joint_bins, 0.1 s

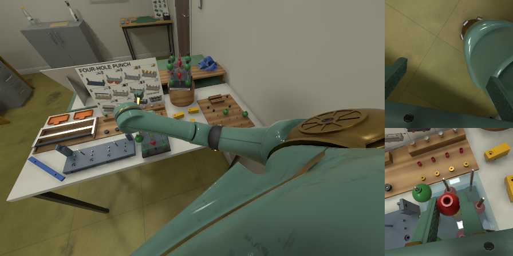R joints 43 11 -48 100 43 -130 -66, 551 -129 985, 60 -29 -74, -43 -90 0, 27. L joints -47 53 -14 126 39 -71 62, 97 336 749, 0 0 -100, 0 -100 0, 110. Torso joints 387. Base. Head -38 51. Camera 109 -47 1418, 49 -39 -78, -62 -79 0

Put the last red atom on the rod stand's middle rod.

128 129 127 128 127 130 128 42 128 128 128 128 128 128 128 255 128 128 128 128 128 128
